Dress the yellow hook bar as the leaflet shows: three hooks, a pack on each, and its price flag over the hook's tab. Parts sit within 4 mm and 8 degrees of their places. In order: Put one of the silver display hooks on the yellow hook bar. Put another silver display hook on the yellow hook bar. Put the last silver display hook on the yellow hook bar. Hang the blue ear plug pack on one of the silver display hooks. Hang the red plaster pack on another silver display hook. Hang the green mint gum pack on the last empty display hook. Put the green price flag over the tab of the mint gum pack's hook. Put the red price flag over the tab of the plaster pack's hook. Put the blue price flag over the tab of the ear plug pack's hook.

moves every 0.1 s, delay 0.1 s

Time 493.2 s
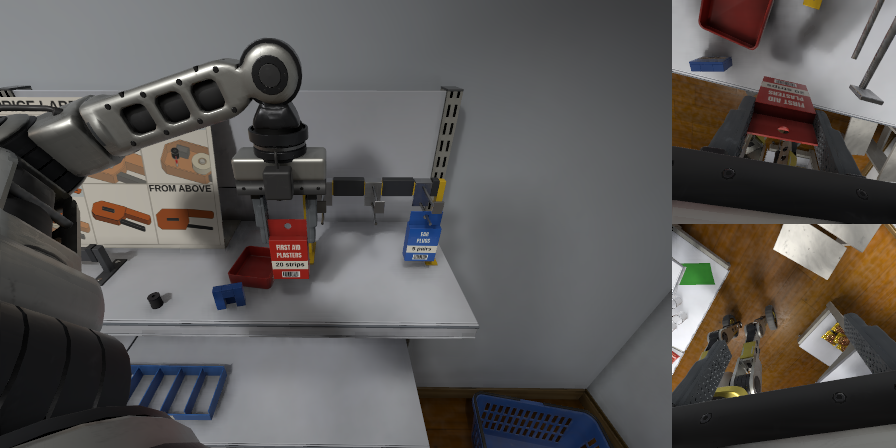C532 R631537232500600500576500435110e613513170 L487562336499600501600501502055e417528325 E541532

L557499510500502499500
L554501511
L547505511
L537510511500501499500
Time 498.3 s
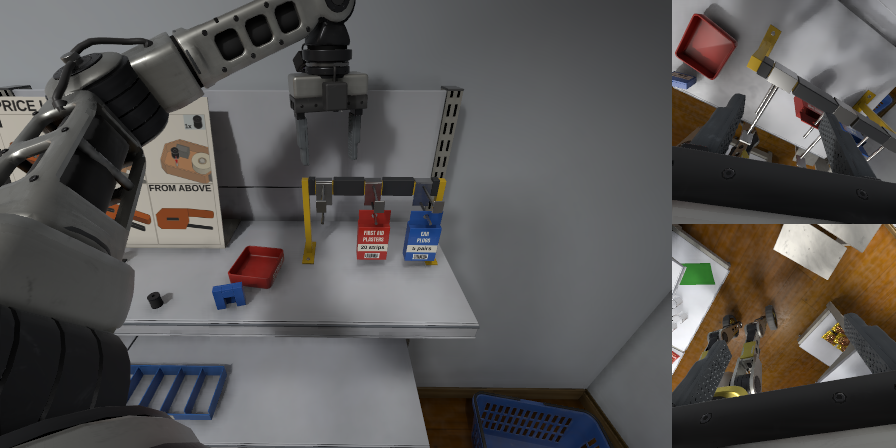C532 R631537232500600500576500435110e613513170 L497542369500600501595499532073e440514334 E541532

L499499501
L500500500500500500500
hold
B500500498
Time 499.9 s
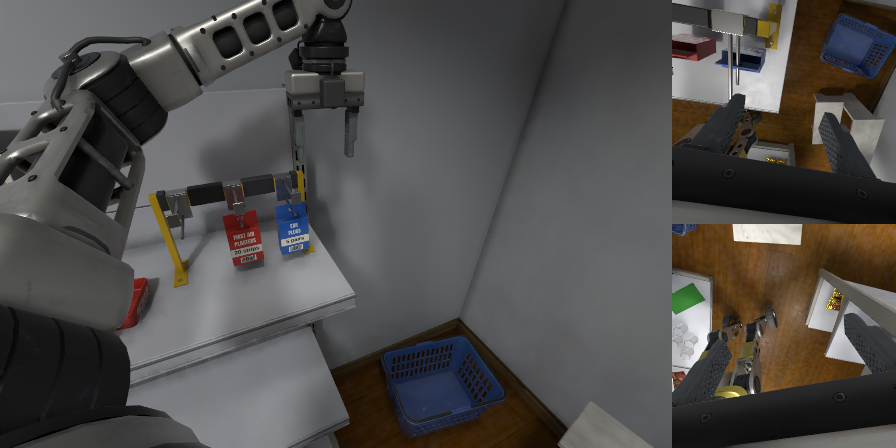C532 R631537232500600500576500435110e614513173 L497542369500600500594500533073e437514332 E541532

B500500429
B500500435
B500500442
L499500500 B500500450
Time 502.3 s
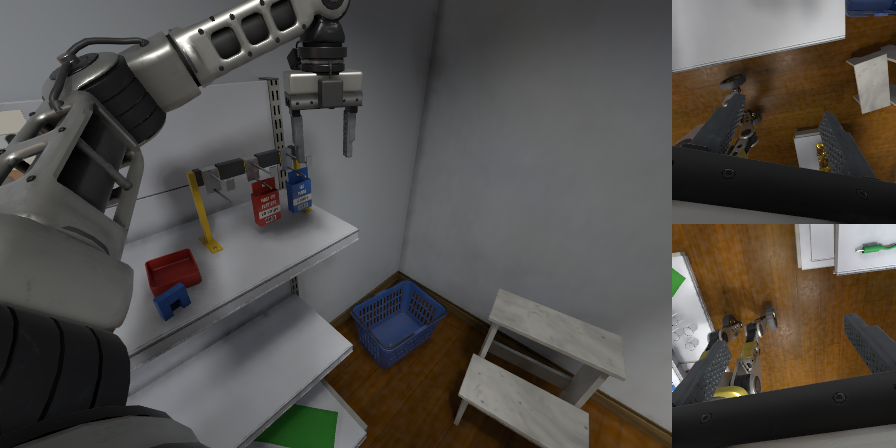C532 R631537232500600500576500435110e615513173 L496542369500600501594500533073e442514337 E541532

R500500500 B431500500
B434500500
B437500500
B442500500
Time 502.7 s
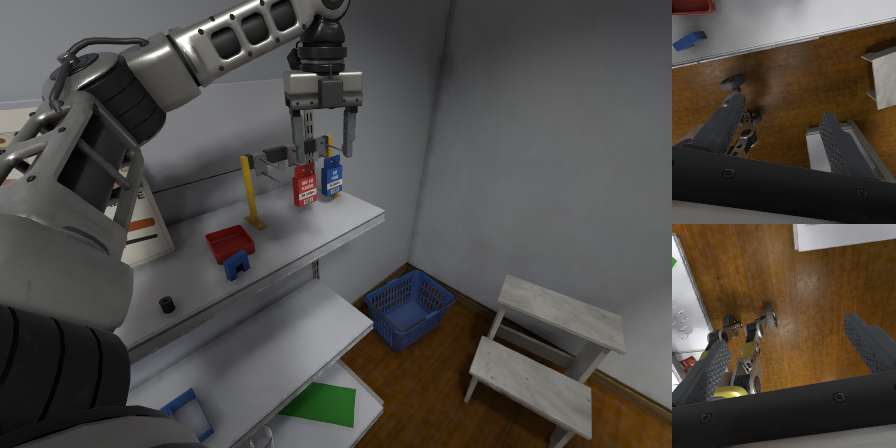C532 R631537232500600500576500435110e615513173 L496542369500600501594500533073e442514337 E541532

B447500499
B453500499
B459500500
B466500500
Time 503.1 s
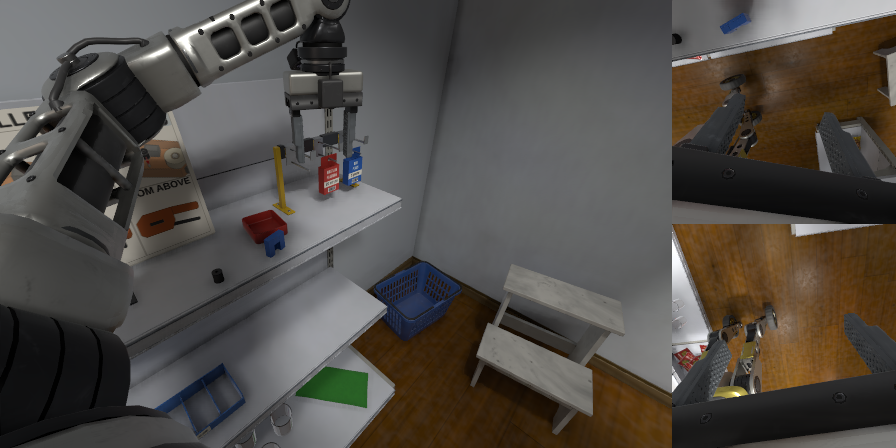C532 R631537232500600500576500435110e614513172 L496542369500600501594500533073e441514336 E541532

B473500500
B481500500
B488500500
B496500501
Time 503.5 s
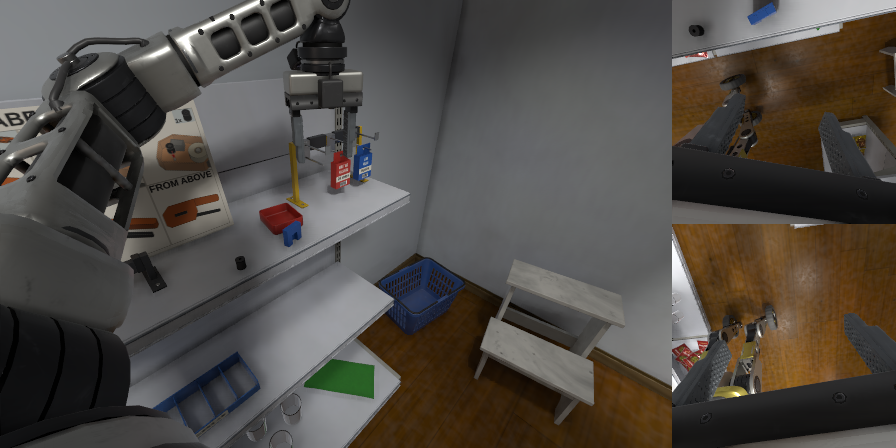C532 R631537232500600500576500435110e613513171 L496542369500600501594500533073e440514335 E541532

B500500506
B501500516
B500500526
L498500500 B499500535
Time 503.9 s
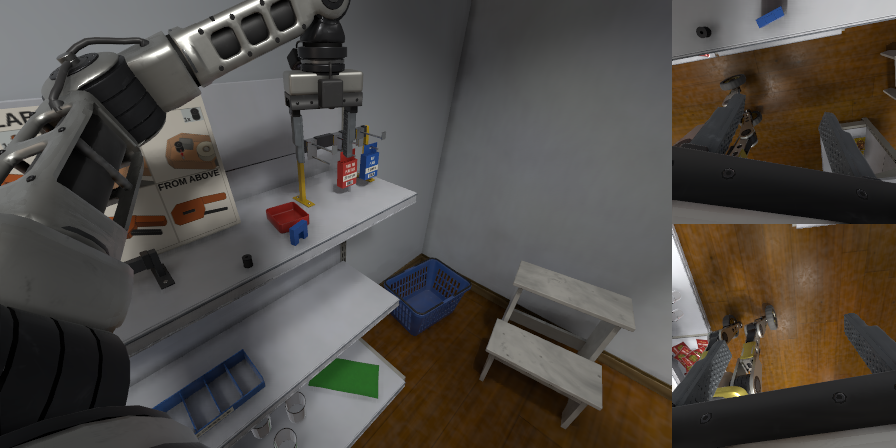C532 R631537232500600500576500435110e612513169 L496542369500600501594500533073e440514334 E540532

R499500501 B499500544
L499500500 B500500552
B500500560
R500500501 B500500566
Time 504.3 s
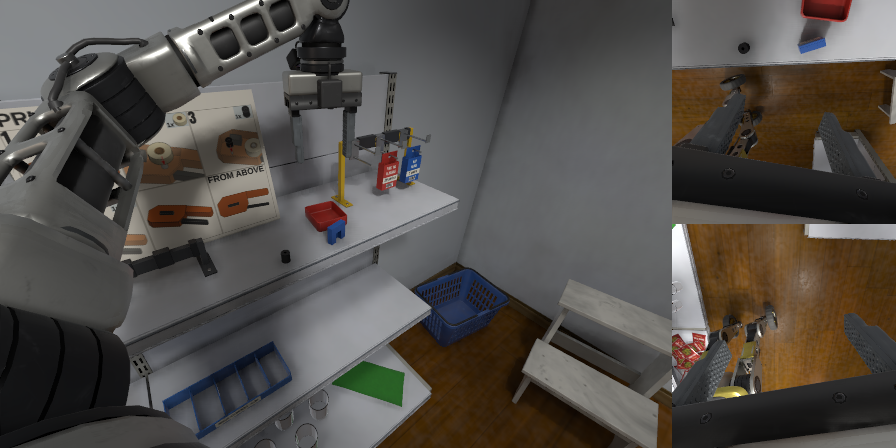C532 R631537232500600500576500435110e611513168 L496542369500600501594500533073e442514335 E541532

L499500500 B500500572
B500500576
B500500579
B500500581
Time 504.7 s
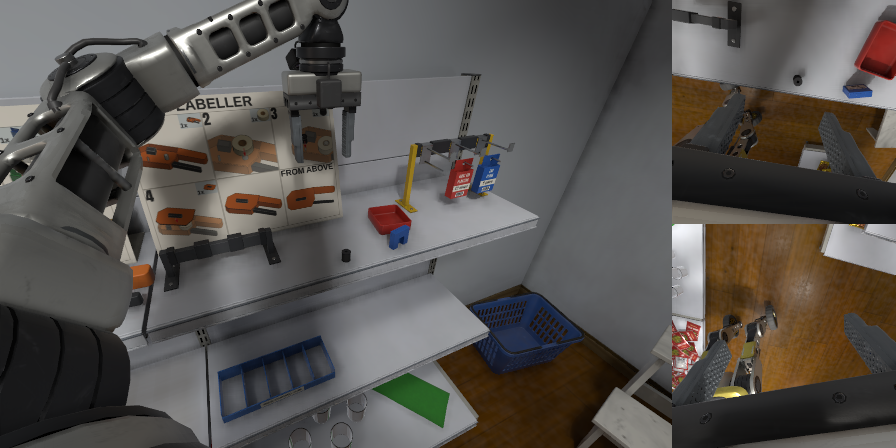C532 R631537233500600500576500435110e611513167 L496542369500600501594500534073e442515335 E541532

B500500581
B500500581
B500500579
B500500576
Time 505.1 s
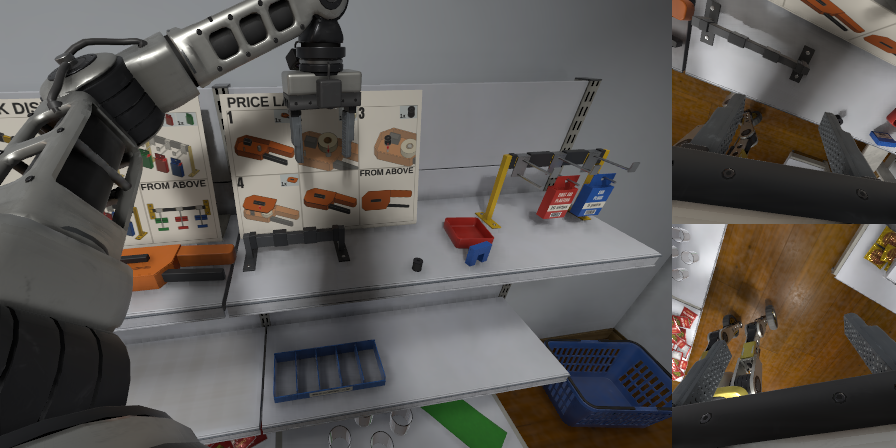C532 R631537233500600500576500435110e611513167 L496542369500600501594500533073e443515335 E541532

B500500572
B500500567
B500500561
B500500553
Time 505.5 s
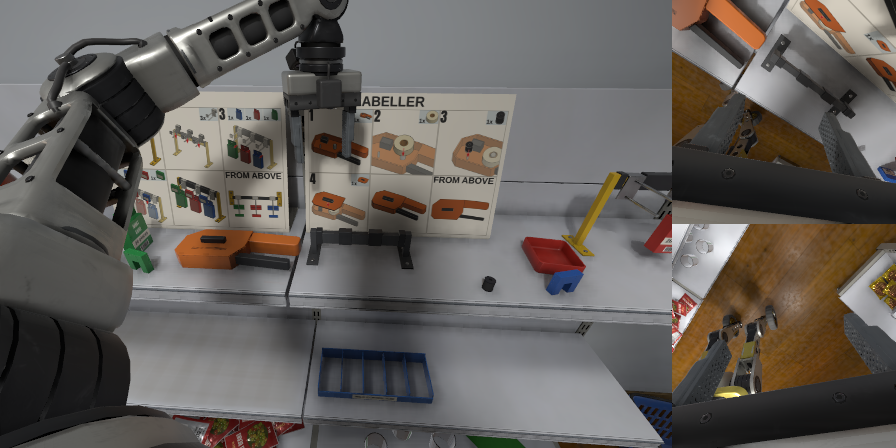C532 R631537233500600500576500435110e611513168 L496542369500600501594500533073e442515335 E541532

B500500545
B500500536
R500500499 L501500500 B500500527
B500500518
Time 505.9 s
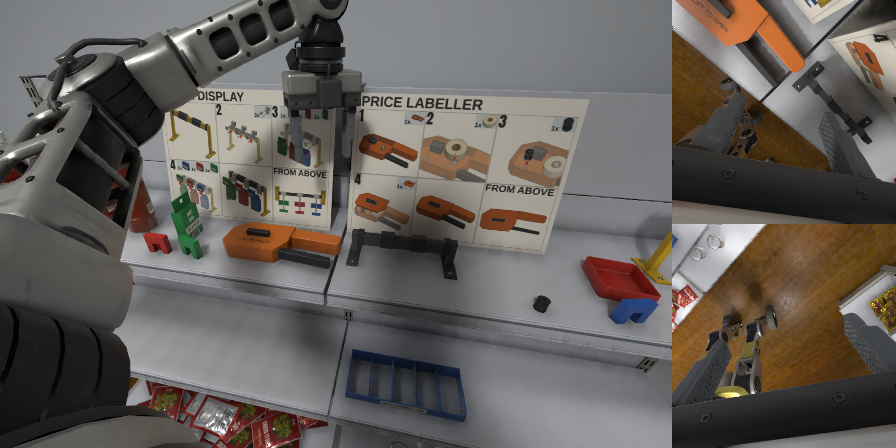C532 R631537233500600500576500435110e612513169 L496542369500600501594500533073e440515334 E541532

R500500498 L502500500
hold
hold
hold
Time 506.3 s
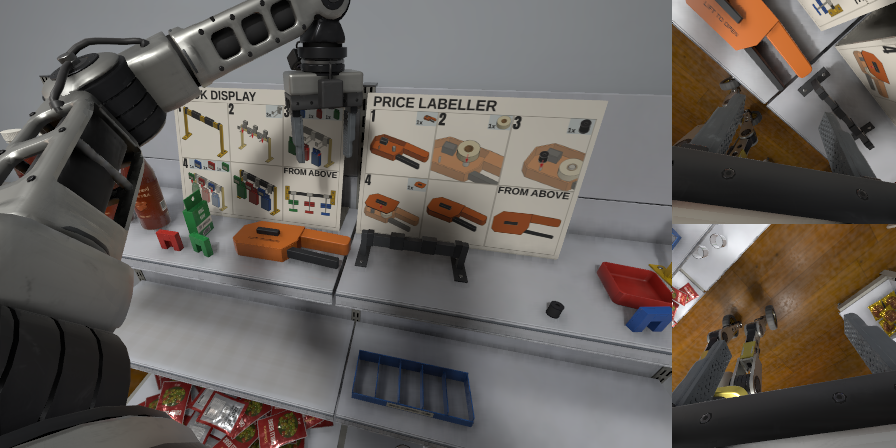C532 R631537232500600500576500435110e613513170 L496542369500600501594500533073e440514334 E541532

hold
L489504503500495500500
L477507507500490500500
L463510511500485500500
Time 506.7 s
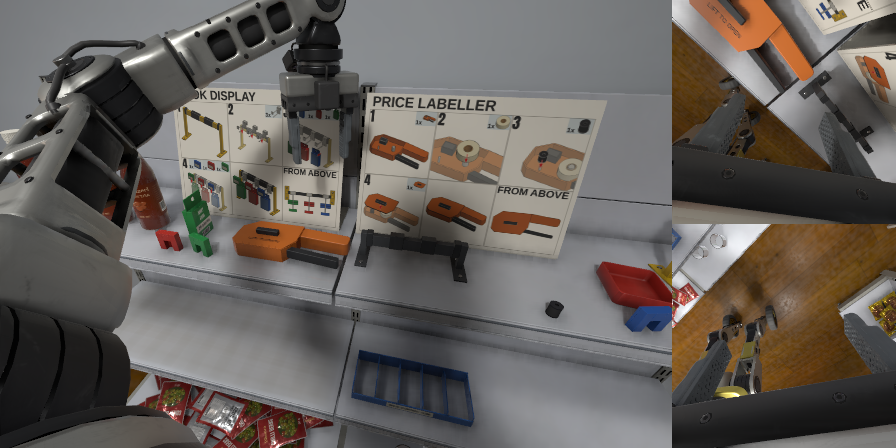C532 R631537232500600500576500435110e612513170 L493543370500600501592500538073e438515334 E541532

L455511513500482500500
L450512514500480500500
L449512513500479500500
L450513512500479500500
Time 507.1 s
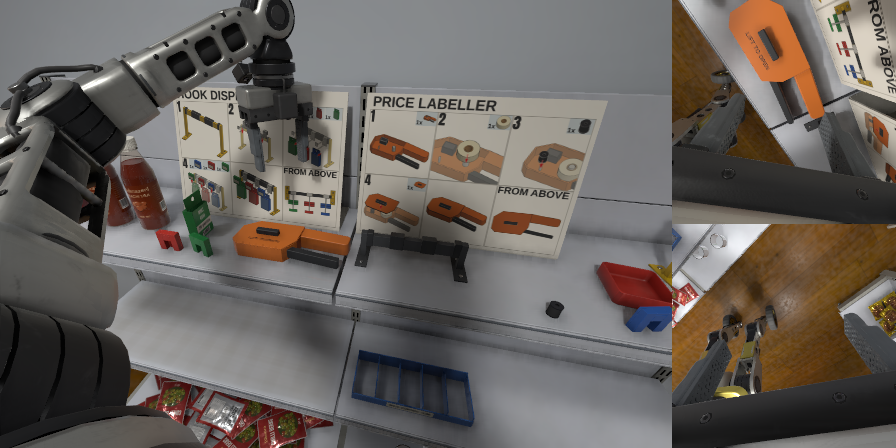C532 R631537232500600500576500435110e613513170 L474548375500600500579500562073e427521330 E541532

L451514512500480500500
L450514512500480500500
L448515512500480500500
L448515513500480501500
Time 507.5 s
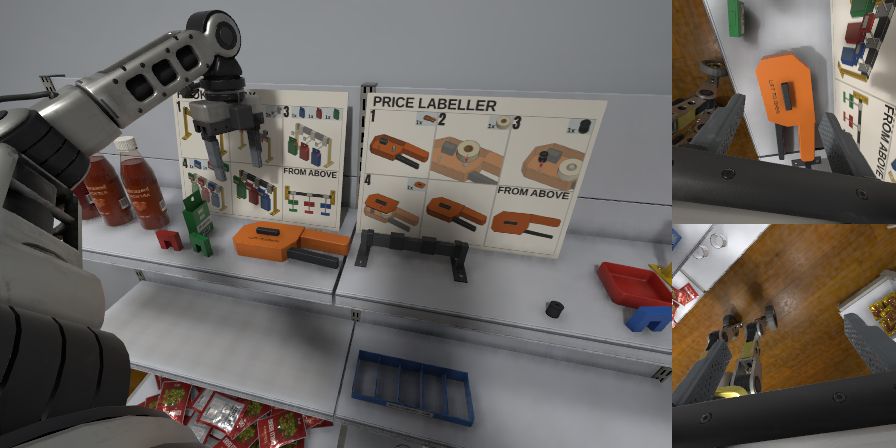C532 R631537232500600500576500435110e613513170 L453554380500600500557500582073e417527325 E541532

L449514515500480501500
L453513515500480500500
L458512514500482500500
L466509511500485501500
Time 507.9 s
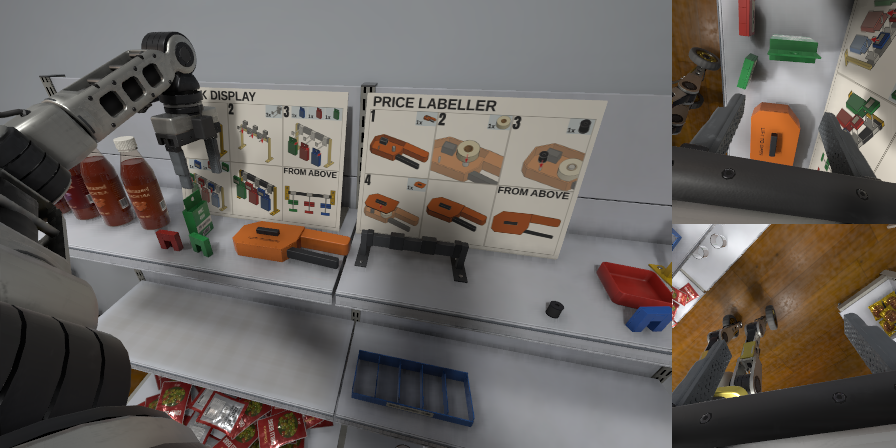C532 R631537232500600500576500435110e613513170 L431560386500600500530500595073e412530322 E541532

L475507508500489501500
L486504504501494500500
hold
hold
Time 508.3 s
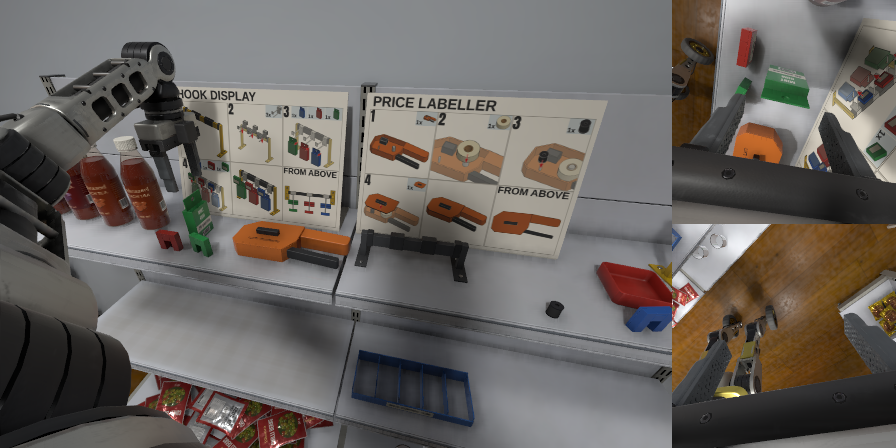C532 R631537232500600500576500435110e613513170 L422562389500600500517500599073e412531322 E541532

hold
hold
hold
L501500501
hold
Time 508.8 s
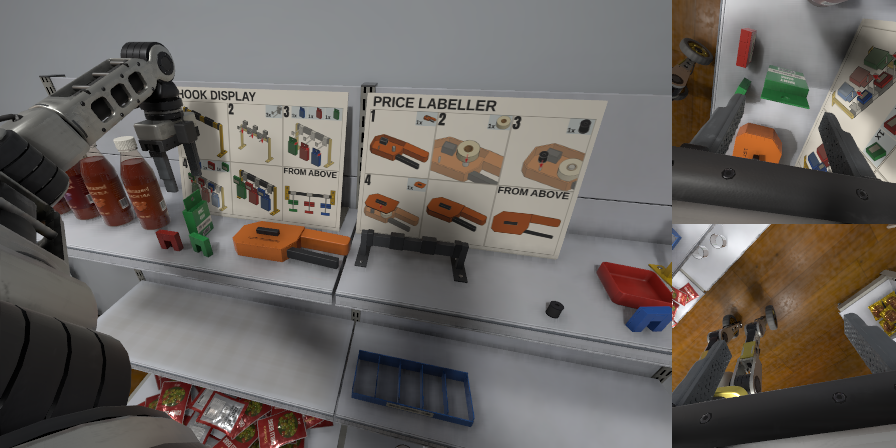C532 R631537232500600500576500435110e613513170 L422562389500600500517500599073e412531322 E541532

hold
hold
L501510500499501500500
L503520501499502500500
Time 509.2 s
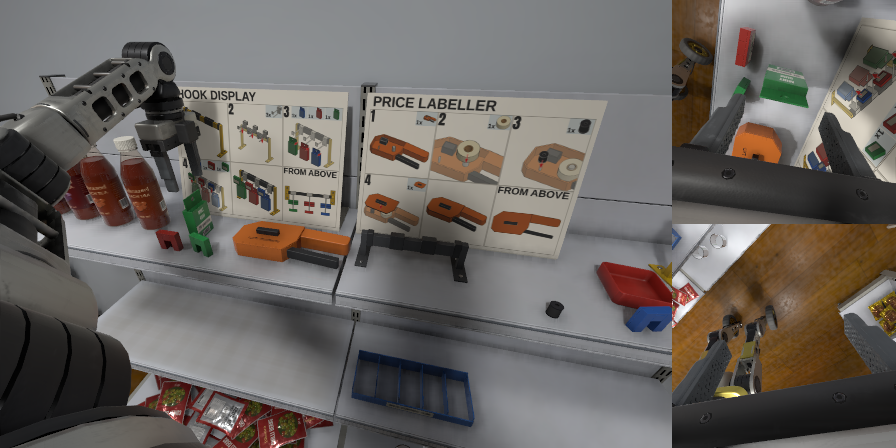C532 R631537232500600500576500435110e613513170 L423563390500600500517500599073e412531322 E541532

L502527502
L500528502
L499525501
L498519501
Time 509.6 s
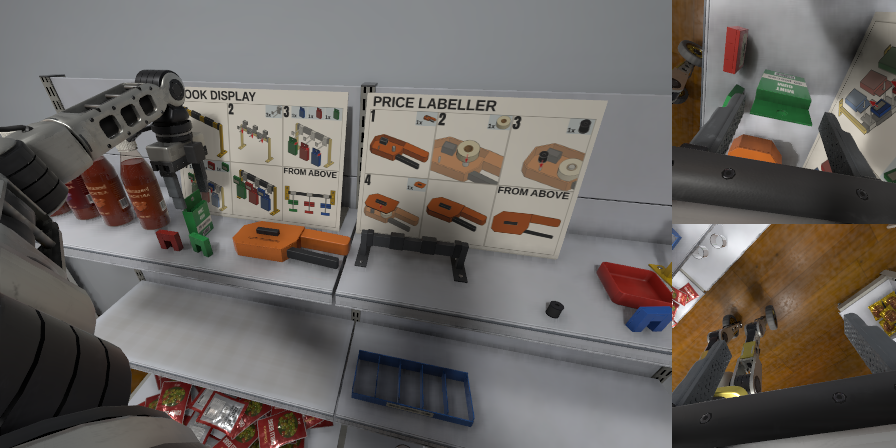C532 R631537232500600500576500435110e613513170 L423574390500600499519501598073e411533321 E541532

L499512500
L499506499
hold
L500500499
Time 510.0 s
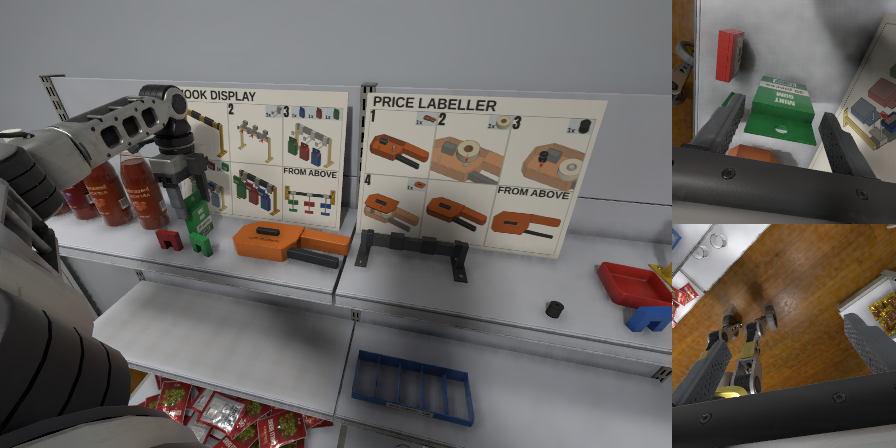C532 R631537232500600500576500435110e613513170 L423578390500600499519501598073e410534320 E541532

L500500500500500500476
L500500500
hold
hold
L500500500500500500492
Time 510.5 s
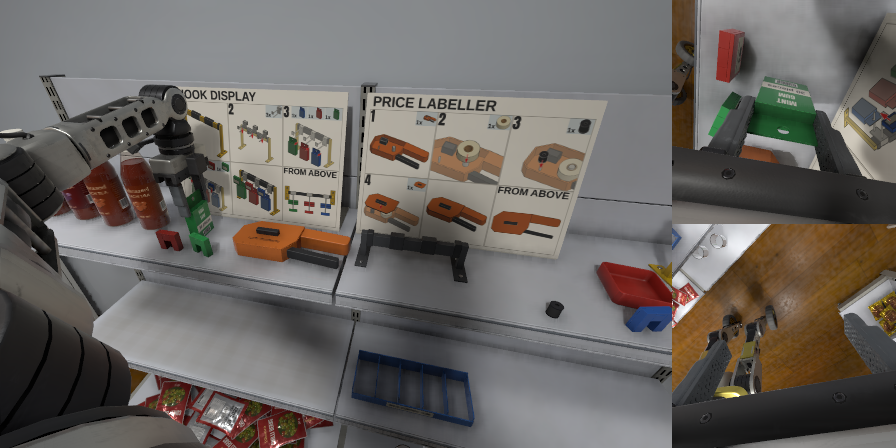C532 R631537232500600500576500435110e613513170 L423578390500600499519501598055e410534320 E541532

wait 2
L500487500
L501475500500500501504
L509469499500503501500
L520470496500507500500
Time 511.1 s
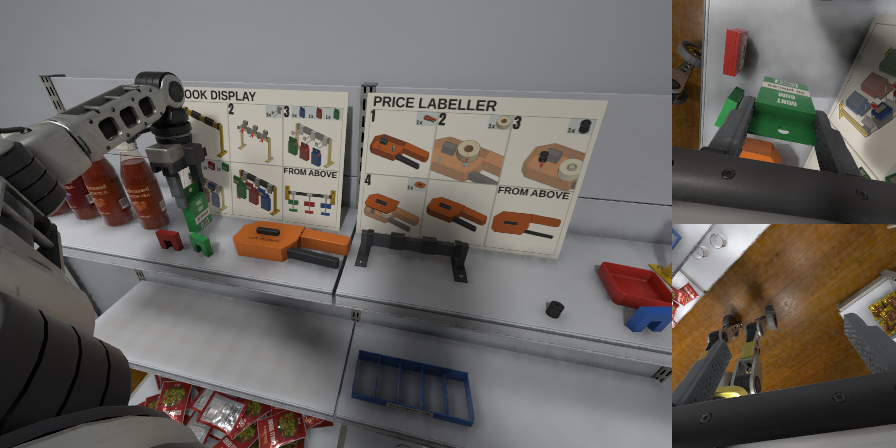C532 R631537232500600500576500435110e613513170 L423572390500600499519501598055e411533321 E541532

L534478491500513500500
L545487486500517500500
L551492485500519500500
L554493486500519499500
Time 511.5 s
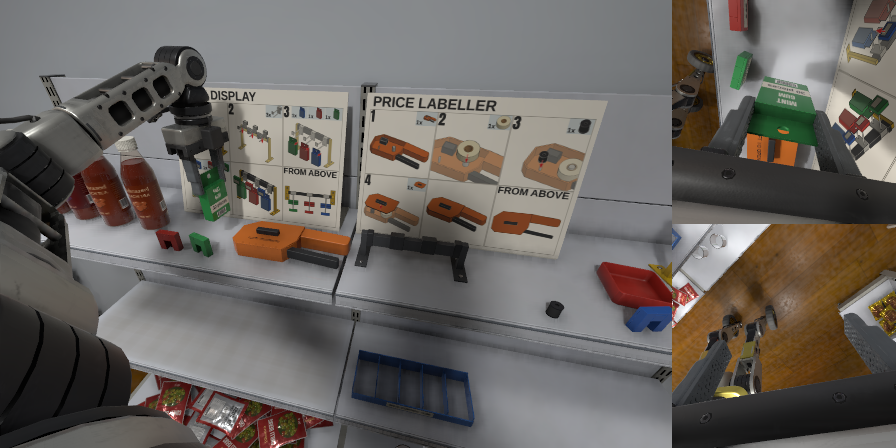C532 R631537232500600500576500435110e613513170 L439563386499600500538500592055e413531322 E541532

L554494485499519499500
L553493483499519500500e514491509
L553492484500519500500e517489511
L553490485500519499500e521488512
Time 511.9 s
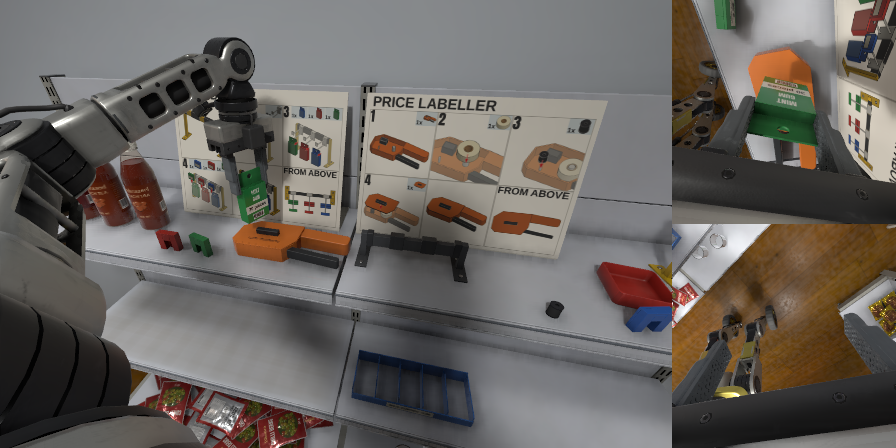C532 R631537232500600500576500435110e613513170 L462560379499600500563501578055e418529326 E541532

L552492485500520499500
L551492485500520500500
L552492485500519500500
L552491484500519499500
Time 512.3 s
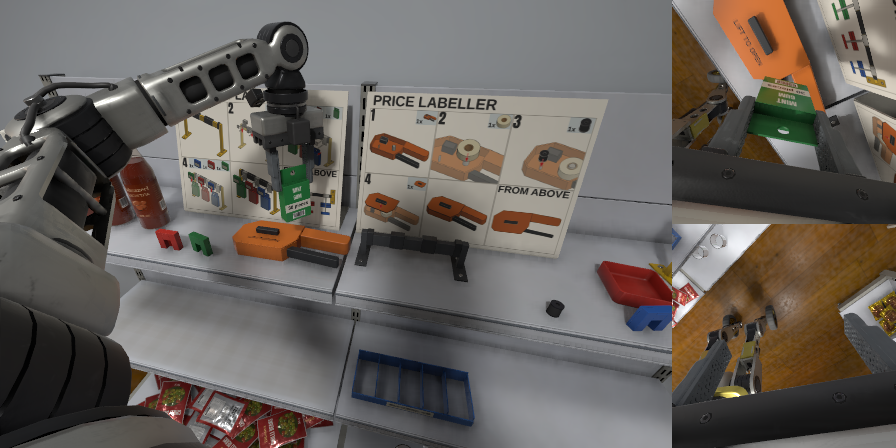C532 R631536232500600500576500435110e613513170 L484556373499600500583501556055e427524331 E541532

L550491485500519499500
L547492486500517500500
L539494489500514500500
L529495492500511500500
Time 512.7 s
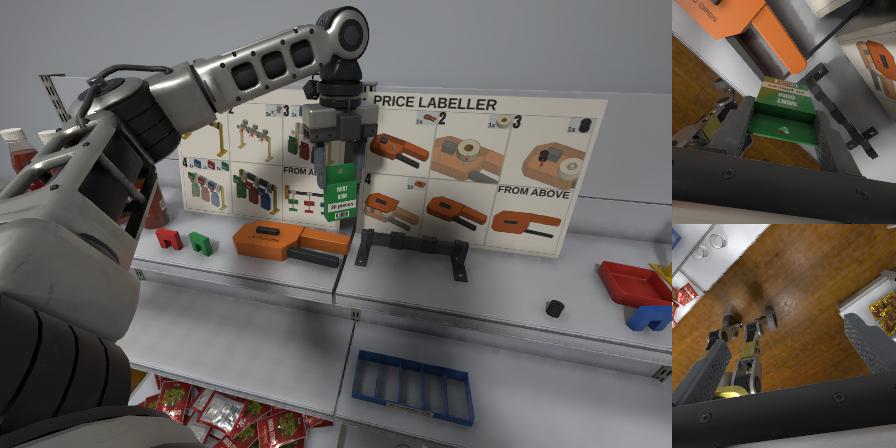C532 R631536232500600500576500435110e612513170 L505553367500600501595500533055e442520336 E541532

L515497496500506499500
hold
hold
hold
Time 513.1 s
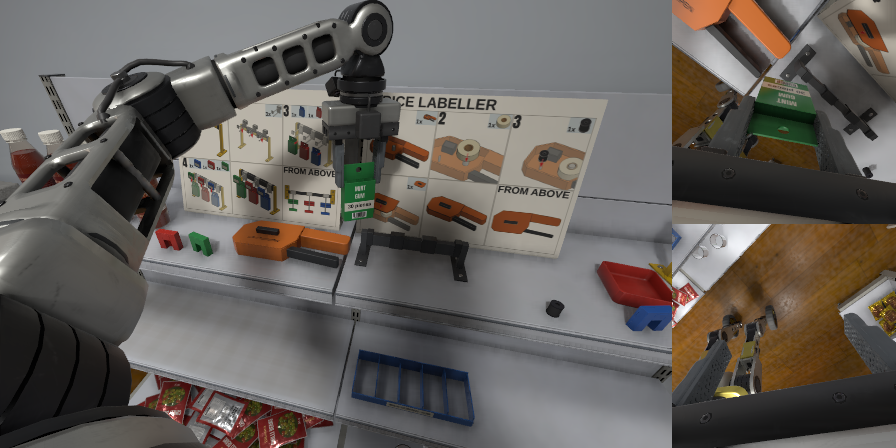C532 R631536232500600500576500435110e613513170 L511552365500600501597499525055e448519337 E541532

hold
B500500497
L500500500 B498500491
B496500481
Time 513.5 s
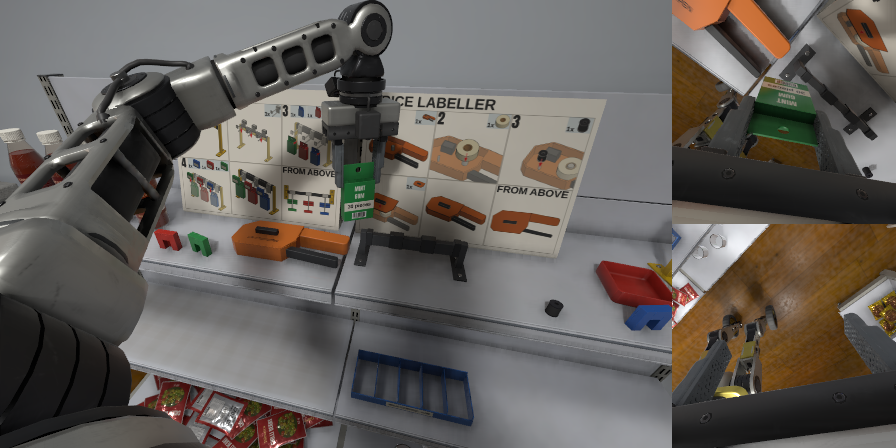C532 R631536232500600500576500435110e613513170 L511552365500600501597499525055e447519337 E541532

B493500470
R500500498 L501499499 B491500460
B490500452
L501500500 B489501444
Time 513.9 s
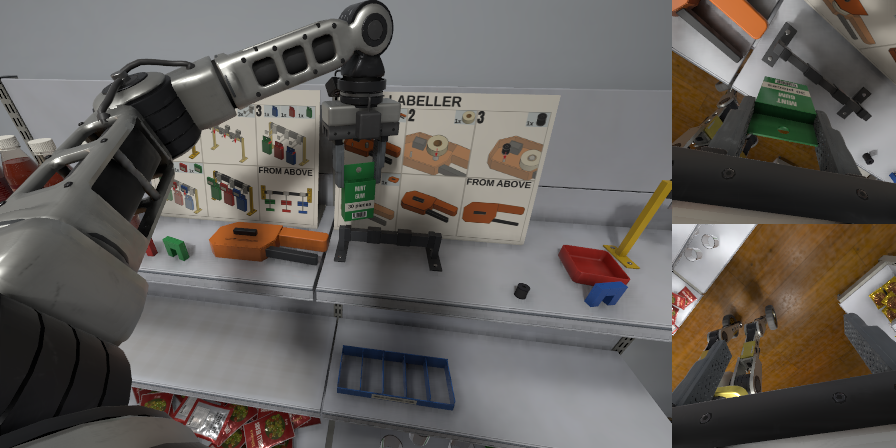C532 R631536232500600500576500435110e614513172 L511552365500600500597500525055e446519337 E541532

L501500500 B487501437
R500500499 L501500500500501500500 B485501430
B484501425
B483501422
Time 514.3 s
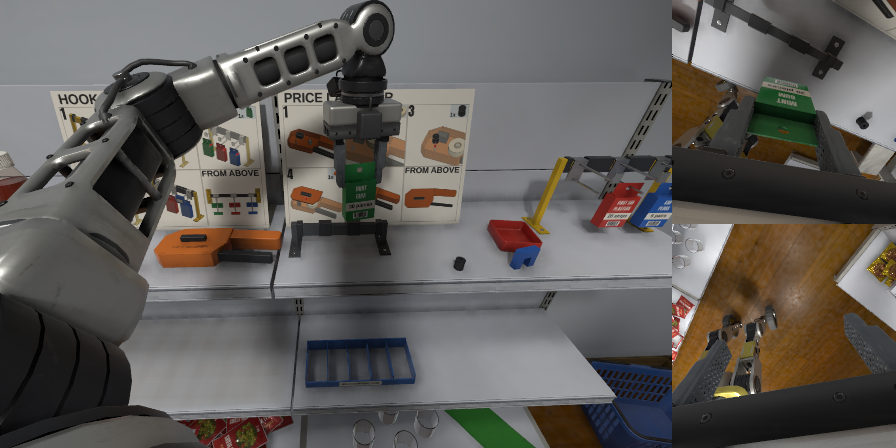C532 R631536232500600500576500435110e614513174 L511552365500600500597500525055e445519336 E541532

B483501420
B483501419
B483502419
B483502421
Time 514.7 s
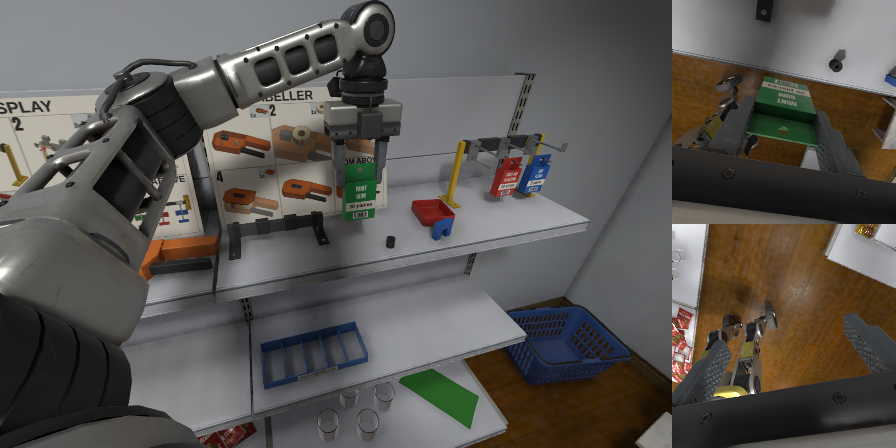C532 R631536232500600500576500435110e614513174 L511552365500600500597500525055e445519336 E541532

B484501424
B485501428
B486501434
B488501440
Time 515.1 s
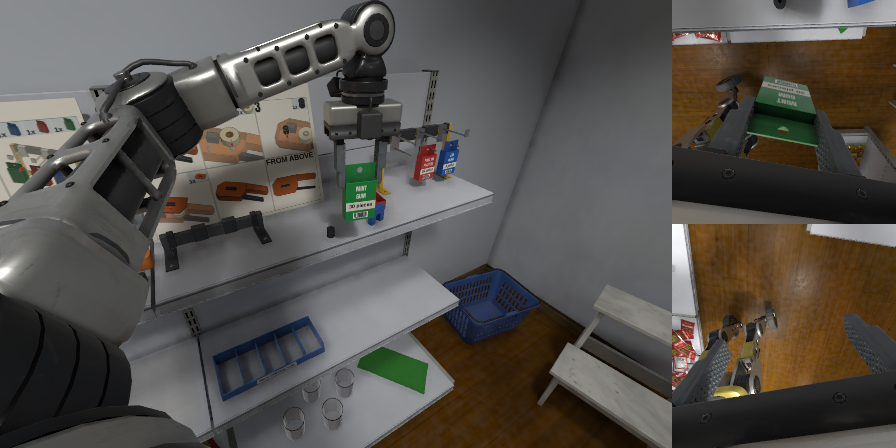C532 R631536232500600500576500435110e614513173 L511552365500600500597500525055e446519337 E541532

L499500500 B489500448
R500500501 B491500457
L499500500 B493500466
B495500476
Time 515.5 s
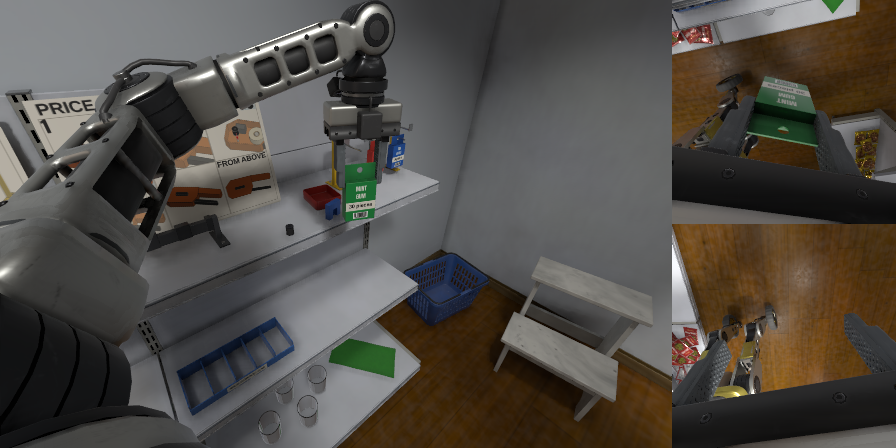C532 R631536232500600500576500435110e613513172 L511552365500600501597500525055e447519337 E541532

R500500502 B497500486
R500500502 L499500501500499500500 B501500497
B508500506
B518500515
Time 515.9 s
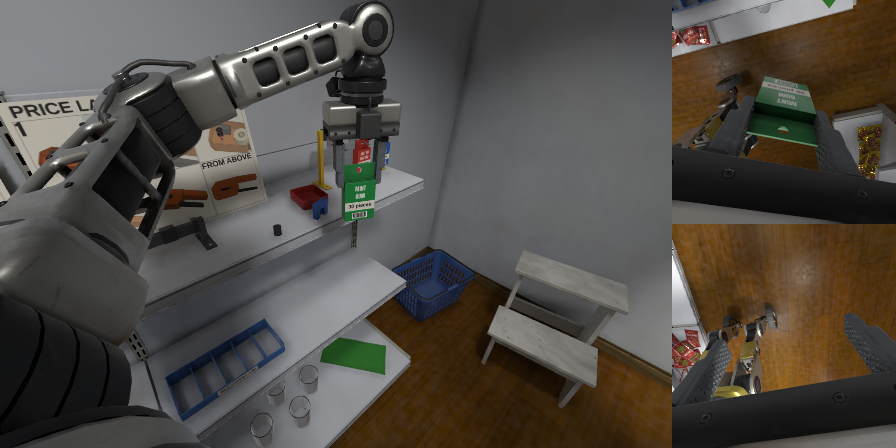C532 R631536232500600500576500435110e612513170 L511552365500600501597500525055e448519337 E541532

B529501523
R501501502 L500501501 B539501531
Le498496499 B548502538
R500500502 B555502545
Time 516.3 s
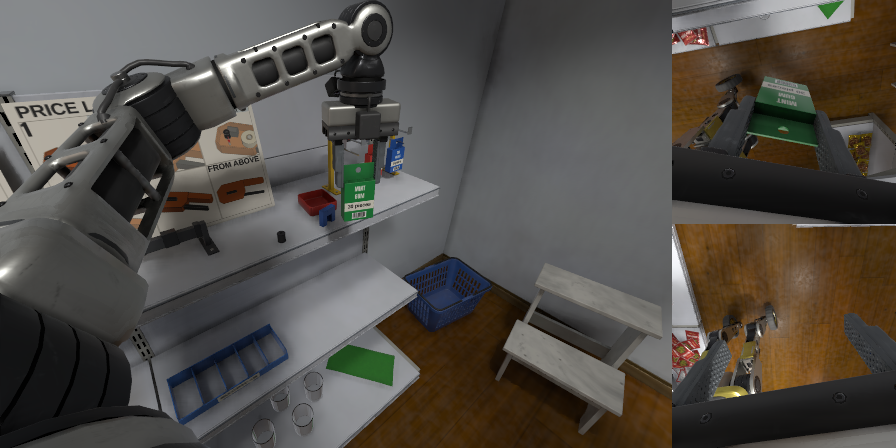C532 R631536232500600500576500435110e610513167 L510552365500600501597500525055e448519336 E541532

B561503549
B565503553
L500501501 B567504555
R500500501 B568504555
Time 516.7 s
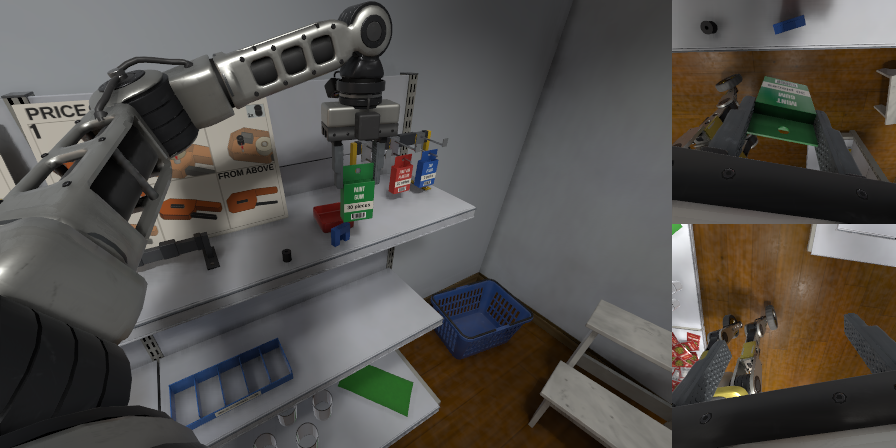C532 R631537232500600500576500435110e609513165 L510552365500600501597500525055e447518335 E541532

B567503554
B564503552
B559503549
B553502543
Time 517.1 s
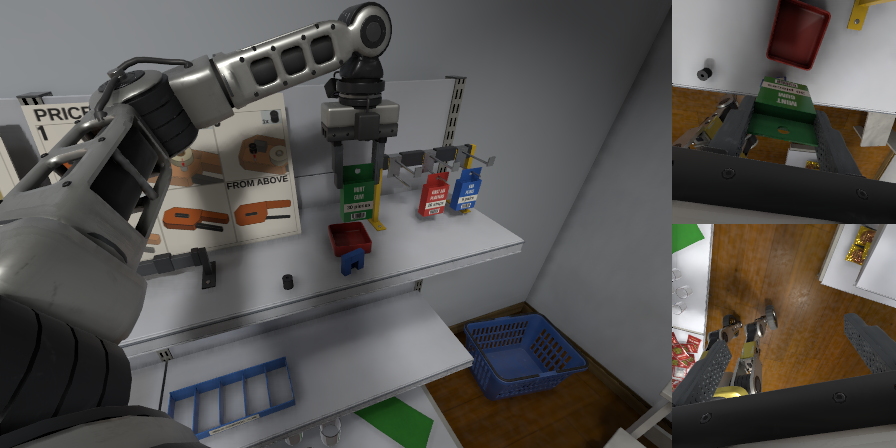C532 R631537232500600500576500435110e609513166 L510552365500600501597500525055e447518335 E540532

B546501537
B537501530
L500499499 B527501522
R498499498 B516500514
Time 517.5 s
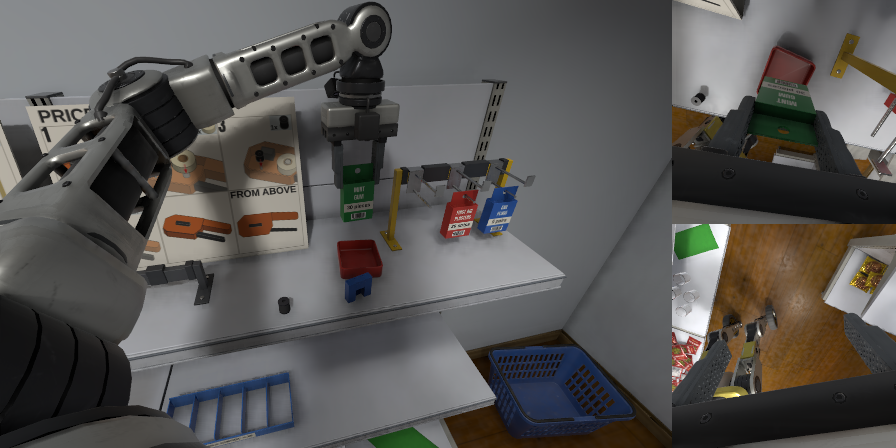C533 R631537232500600500576500435110e611513168 L510552365500600500597500526055e447518336 E540532

R499499497 L500499498 B506500505
hold
hold
hold
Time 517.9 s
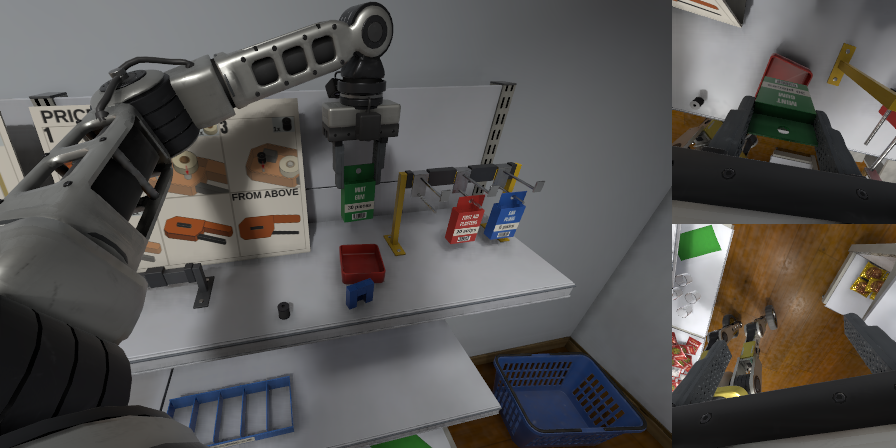C532 R631537232500600500576500435110e613513170 L511552365500600501597500525055e447518337 E541532

L500500501
hold
hold
hold
L501500498
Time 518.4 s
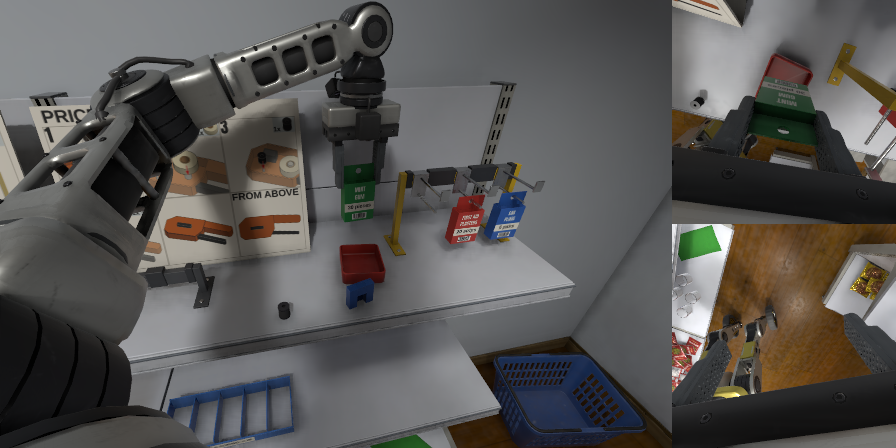C532 R631537232500600500576500435110e613513170 L511552365500600501597500525055e447518337 E541532

L506500488
L512500476500501500500
L520501465
L528502459500502500500
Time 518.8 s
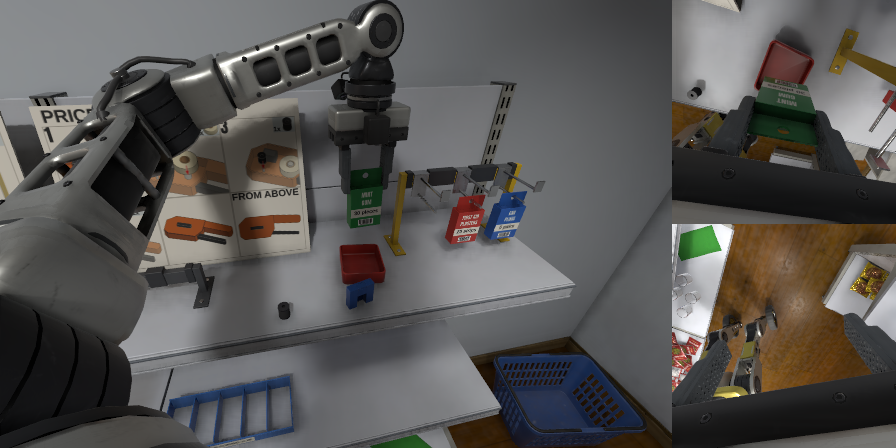C532 R631537232500600500576500435110e613513170 L514552358500600501597500525055e448518337 E541532

L537505467499502500500
L544508480499502500500e538493501
L550512497
L550515509500501500500
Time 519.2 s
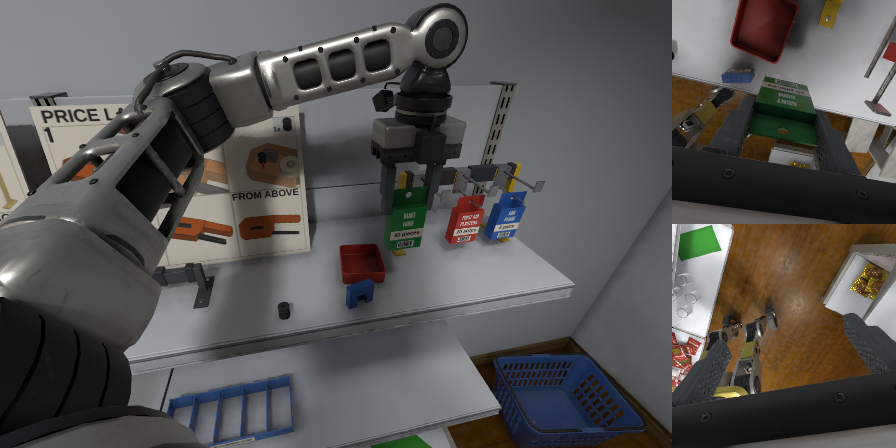C532 R631537232500600500576500435110e613513170 L531555346500600500598500522055e459517338 E541532

L543519515500502500500
L533521516
L517524516
L504525516
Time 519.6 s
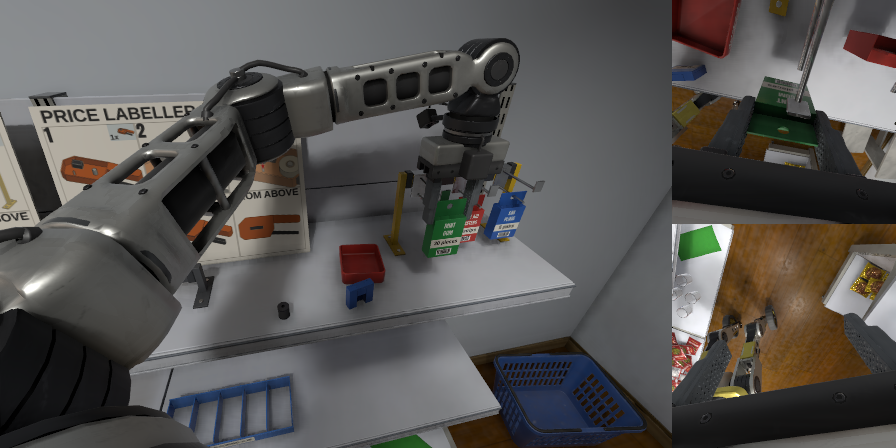C532 R631537232500600500576500435110e612513170 L548563352499600500598501520055e477519336 E541532

L496519519
L495511519
L496504512
hold
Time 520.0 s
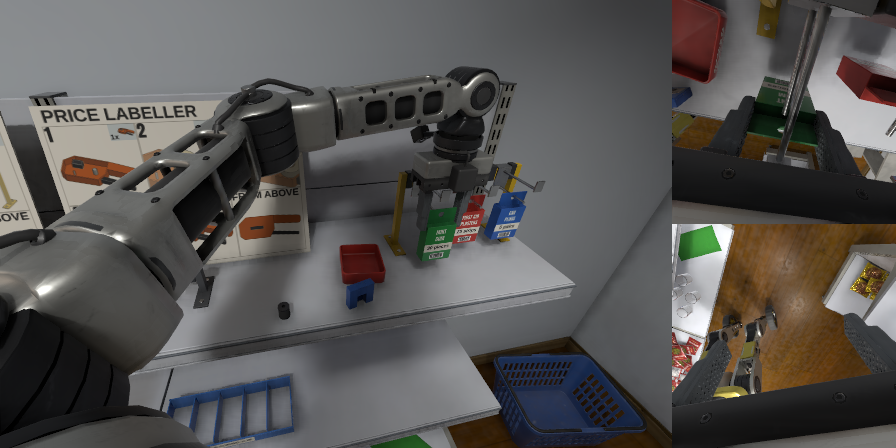C532 R631537232500600500576500435110e613513170 L547570359500600500598500521055e479523337 E541532

hold
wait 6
L499500500
L498501501500500501500
L498501502
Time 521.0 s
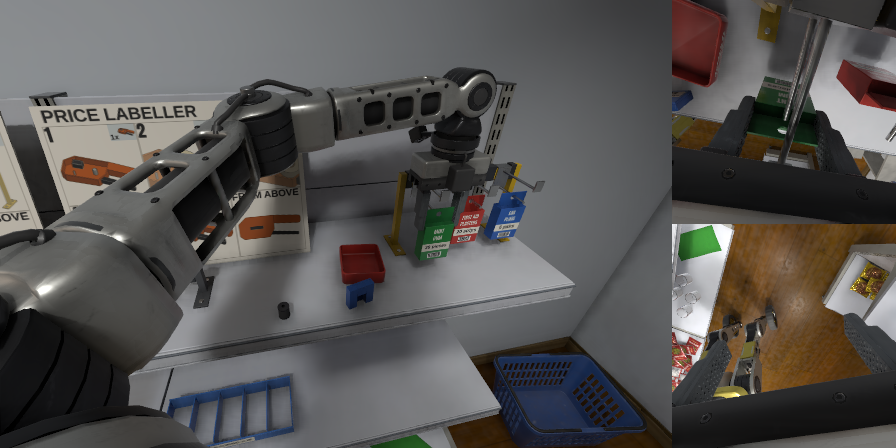C532 R631537232500600500576500435110e613513170 L546570360500600500598500521055e478523337 E541532

L498501504
L498501505
L498500505
L499500505
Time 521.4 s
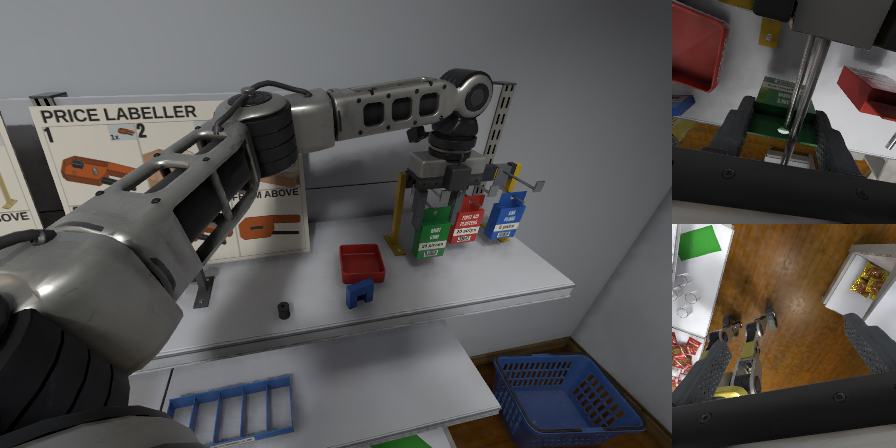C532 R631537232500600500576500435110e613513170 L545570361499600500598501520055e478523337 E541532

L500500506
L500500506
L499500505
L499501505
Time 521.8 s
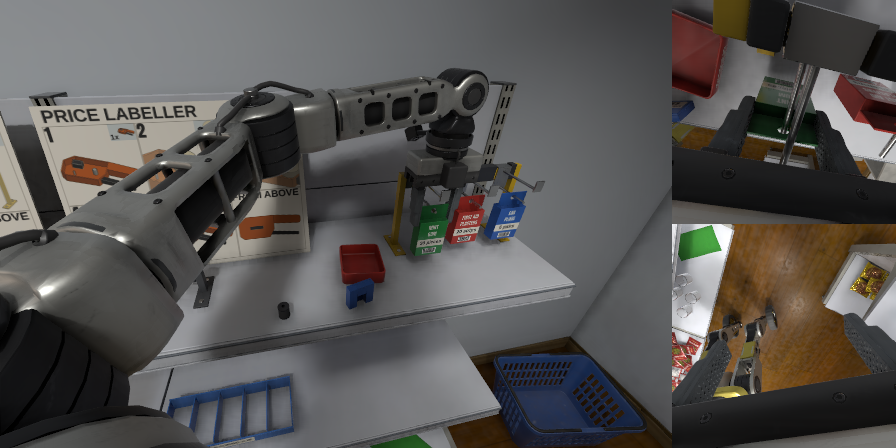C532 R631537232500600500576500435110e613513170 L545570364499600500598501521055e479524337 E541532

L499500506
L499500506
L499500505
L499500505
